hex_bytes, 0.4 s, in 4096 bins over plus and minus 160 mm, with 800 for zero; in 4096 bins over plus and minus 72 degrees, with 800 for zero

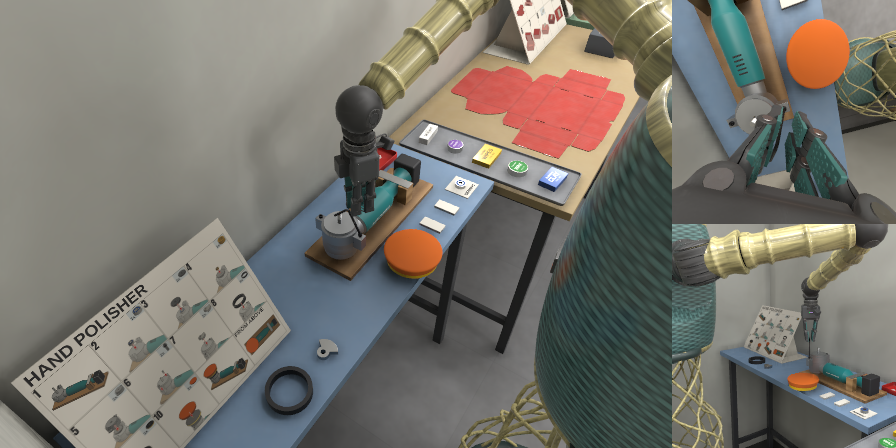R 22 729 794, 0 100 0, 35 0 -94, 16. Base. Camera 929, -3 71 71, 100 4 0

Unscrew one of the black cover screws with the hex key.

8067F87AA800800800DB6800800800
